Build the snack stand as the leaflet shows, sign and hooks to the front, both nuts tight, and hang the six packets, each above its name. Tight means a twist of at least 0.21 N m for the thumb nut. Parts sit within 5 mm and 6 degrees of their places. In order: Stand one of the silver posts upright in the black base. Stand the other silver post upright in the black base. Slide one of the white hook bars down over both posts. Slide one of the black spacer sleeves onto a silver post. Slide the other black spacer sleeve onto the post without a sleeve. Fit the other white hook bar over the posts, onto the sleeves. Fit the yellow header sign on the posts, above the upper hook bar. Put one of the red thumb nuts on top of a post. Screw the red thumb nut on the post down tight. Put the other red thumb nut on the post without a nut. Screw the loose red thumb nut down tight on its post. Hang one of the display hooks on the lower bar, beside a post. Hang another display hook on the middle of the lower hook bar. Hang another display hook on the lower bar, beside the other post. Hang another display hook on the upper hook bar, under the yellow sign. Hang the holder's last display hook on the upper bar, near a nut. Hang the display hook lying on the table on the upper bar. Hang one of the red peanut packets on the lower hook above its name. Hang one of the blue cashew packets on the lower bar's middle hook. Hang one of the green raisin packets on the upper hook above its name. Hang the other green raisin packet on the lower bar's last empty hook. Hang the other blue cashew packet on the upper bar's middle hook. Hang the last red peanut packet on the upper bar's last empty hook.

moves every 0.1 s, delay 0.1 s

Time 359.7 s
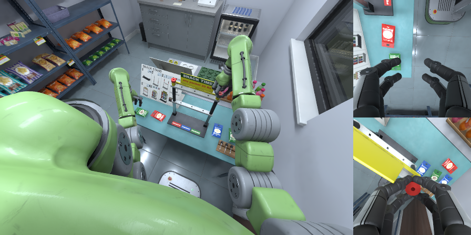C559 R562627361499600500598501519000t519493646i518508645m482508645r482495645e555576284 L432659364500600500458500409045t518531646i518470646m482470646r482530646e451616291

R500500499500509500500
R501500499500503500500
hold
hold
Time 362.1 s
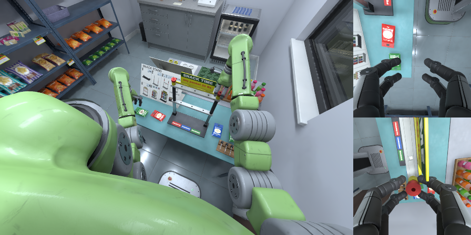C559 R563626361500600500543500590022t519481647i518519647m482519647r482481647e555581286 L432658364500600500458500409045t518531646i518470646m482470646r482530646e451615291

hold
Re500509505
hold
hold
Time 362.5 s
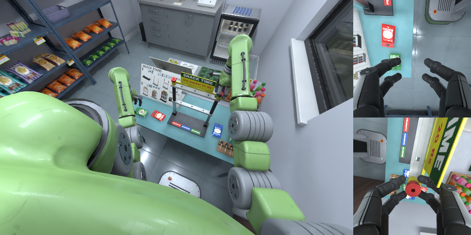C559 R563626361500600500522501597022t519481647i518519647m482519647r482481647e555582286 L432658364500600500458500409045t518531646i518470646m482470646r482530646e451615291

hold
R502500498t500504500i500497500m500497500r500503500
R503501498t500506500i500495500m500495500r500505500
R503500498t500506500i500495500m500495500r500505500
R502499499500502500500t500506500i500495500m500495500r500505500
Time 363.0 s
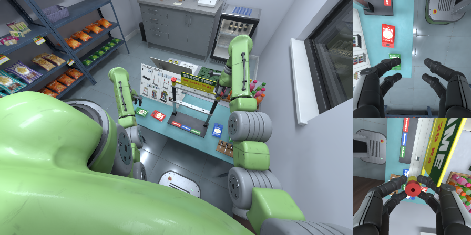C559 R563626361500600500523501597017t519484647i518517647m482517647r482483647e555583286 L432658364500600500458500409045t518531646i518470646m482470646r482530646e451615291

R501499499500512500500t500506500i500495500m500495500r500505500
R501499498500523500500t500506500i500495500m500495500r500505500
R501499497500528500500t500500499i500500499m500499500r500505500e501496500
R501499498500530500500t500503499i500497499m500497499r500502500e501497500
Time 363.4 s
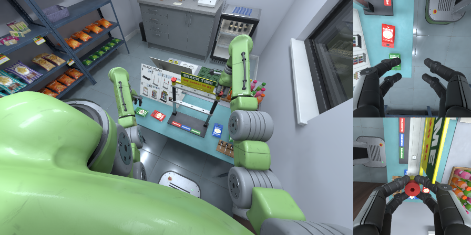C559 R563626361500600499539501592007t519489648i518512647m482513647r482488647e555582286 L432658364500600500458500409045t518531646i518470646m482470646r482530646e451615291

R501499498500530500500t500507497i500491497m500491497r500506497
R501499498500530500500t500512496i500487495m500485494r500510495
R501499498501529500500t500510496i500488495m500487494e501501501 Le500499501
R501498498501529500500m500488495e501503502
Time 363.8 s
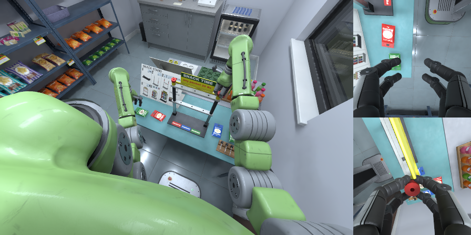C559 R563627361499600499574501567003t519491647i518510646m482512647r482490646e555580286 L432659363500600500458500409045t518531646i518470646m482470646r482530646e451616291

R501498498500530500500t499506497e500501502
R501498498500530500500m500491496e500500503
R501498498500529500500e500499502
R500497498500527500500e500496501
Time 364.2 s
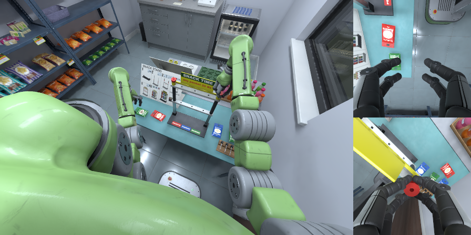C559 R563626361499600500596501530000t520493646i518508646m482509646r482491646e555580286 L432658363500600500458500409045t518531646i518470646m482470646r482530646e451615290

R500497498501518500500
hold
hold
hold
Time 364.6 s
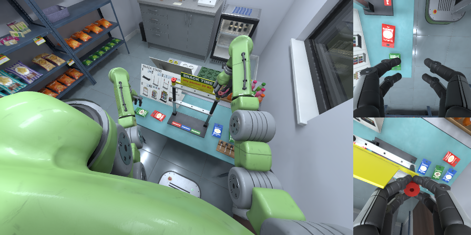C559 R563627361499600500600501504000t520493646i518508646m482509646r482491646e555581285 L432659363500600500458500409045t518531646i518470646m482470646r482530646e451615290

Ri500491496m500490496r500510496
R501498498500500500500t499505498i500493497m500492497r500508497
Rt499498499i500500499m500499499r500501499
Rt499490500i500508500m500507500r500493500
Rt499488501i500510501m500509501r500490501
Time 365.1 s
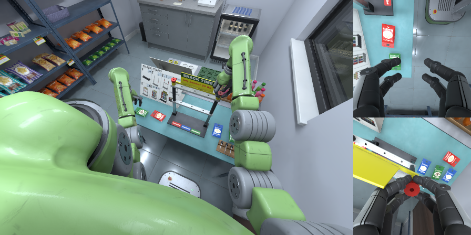C559 R563627361499600500600501504001t520492646i518509646m482510646r482490646e555580285 L432659363500600500458500409045t518531646i518470646m482470646r482530646e451615290

Rt499489501i500511501m500510501r500490501
R500499497t499493501i500506501r500492501
Rt500498500i500502500m500502500r500497500
Rt500501500r500500499
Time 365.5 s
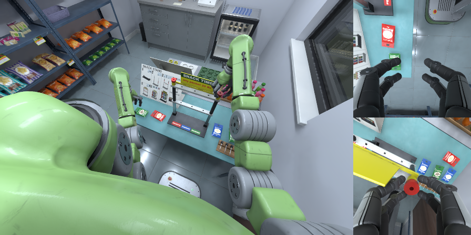C559 R563626361499600500600501504024t518479647i518520647m482520647r482480647e555580286 L432659364500600500458500409045t518531646i518470646m482470646r482530646e451615291

R501500498500490500500r500502500
R500500498500473500500r500501500
R500500498500460500500
R500500498500456500500
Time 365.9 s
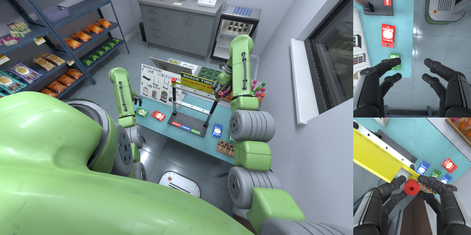C559 R563626361499600500596501529023t518481647i518519646m482520647r482481647e555581286 L432659364500600500458500409045t518531646i518470646m482470646r482530646e451615291

R501499498500455500500
R500499498500455500500
R500499498500456500500e500503502
R500500498500456501500e500501501
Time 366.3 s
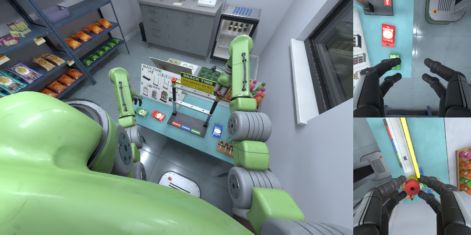C559 R563626361500600500558500581023t518481647i518519646m482520647r482481647e555584287 L432659364500600500458500409045t518531646i518470646m482470646r482530646e451615291

R501499498500465501500e501499501
R501499498500482500500
hold
hold
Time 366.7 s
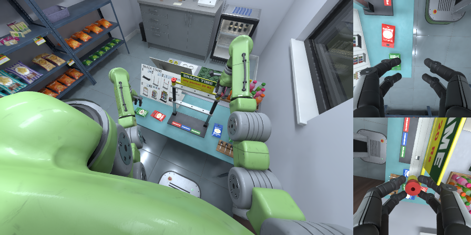C559 R563627361499600499522501598023t518481647i518519646m482520647r482481647e555584287 L432659364500600500458500409045t518531646i518470646m482470646r482530646e451615291

hold
Rt500506500i500496500m500495500r500505500
hold
Rt500506500i500496500m500495500r500505500
Rt500506500i500495500m500494500r500505500
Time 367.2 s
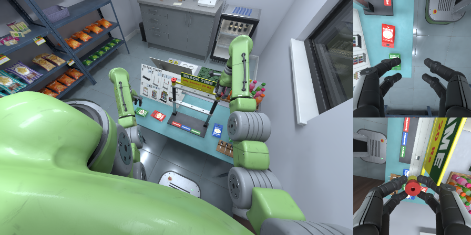C559 R563627361500600499522501598016t518485647i518517646m482516647r482484647e555584287 L432659364500600500458500409045t518531646i518470646m482470646r482530646e451615291

Rt500506500m500495500r500505500
Rt500506500i500498500m500494500r500505500
Rt500502499i500497499m500496499r500504499
Rt500505497i500490496m500491496r500509496
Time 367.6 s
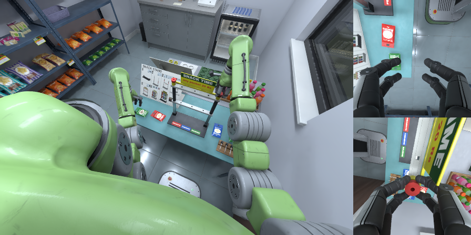C559 R563627361500600499522501598008t519491648i518515647m482512648r482488647e555584287 L432659364500600500458500409045t518531646i518470646m482470646r482530646e451615291

R500500498500507500500t500507496i500487495m500488494r500511495
R500499498500518500500i500489495m500490495
R501498498500527500500t499507497i500489496m500490496
R501498498501530500500
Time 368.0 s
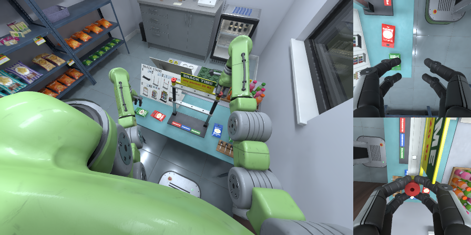C559 R563627361499600499538501592004t519492646i518512646m482509646r482491646e555583286 L432659364500600500458500409045t518531646i518470646m482470646r482530646e451615290

R501498498501530500500r500509496
R500499497500530500500e500496500
R500499497500530500500e500501502
R500499498500530500500e500500502
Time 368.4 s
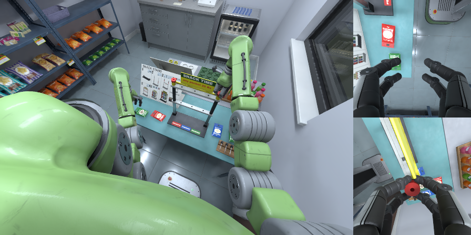C559 R563627360499600500574501567003t519492646i518511646m482509646r482491646e555581285 L432659363500600500458500409045t518531646i518470646m482470646r482530646e451615290

R501499498500530500500e500500502
R501499498500530500500e501500502
R501498498500529500500e500499501
R501498498500529500500e500499502
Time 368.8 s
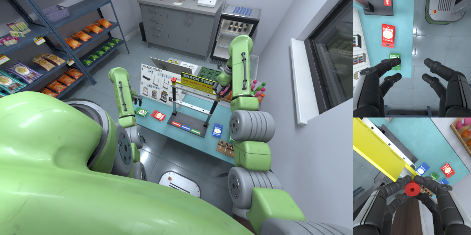C559 R563627361499600500596501529003t519492646i518511646m482509646r482491646e555581286 L432659363500600500458500409045t518531646i518470646m482470646r482530646e451615290

R501498498500523500500e500500502
R501498498500512500500
hold
hold
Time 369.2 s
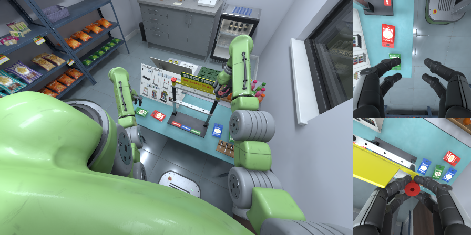C559 R563626361499600500600501503003t519492646i518511646m482509646r482491646e555581286 L432658363500600500458500409045t518531646i518470646m482470646r482530646e451615290

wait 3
R501497498
hold
hold
Rt500505498i500493497m500493497r500507497
Rt500499499i500499499m500500499r500500499
Rt499492500i500506500m500507500r500493500
Rt499490501i500508501m500510501r500491501
Rt499490501i500508501m500510501r500491501
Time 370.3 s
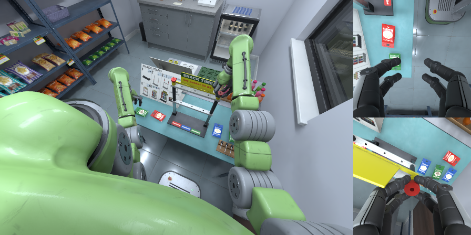C559 R563626361499600500600501503007t519489646i518512646m482510646r482489646e555581286 L432658363500600500458500409045t518531646i518470646m482470646r482530646e451615290

Rt500494500r500493501
Rt500498500i500502500m500502500r500497500
Rt500501500r500500499
R501500498500490500500i500499500r500501500
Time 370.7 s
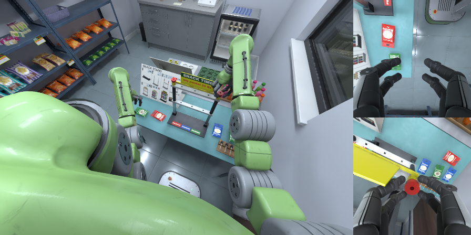C559 R563626361499600500600501503024t518480647i518520647m482520647r482480647e555580286 L432658364500600500458500409045t518531646i518470646m482470646r482530646e451615291

R501500497500473500500
R500499497501460500500
R500499498501456500500
R500499498500455500500
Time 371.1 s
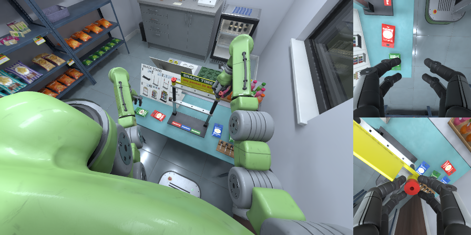C559 R563626361499600500593501536022t518481647i518519647m482520647r482481647e555582286 L432658364500600500458500409045t518531646i518470646m482470646r482530646e451615290

R500499499500455500500e501500503
R501499499500455500500e501498502
R501500498500456500500e501499502
R501500498500465500500
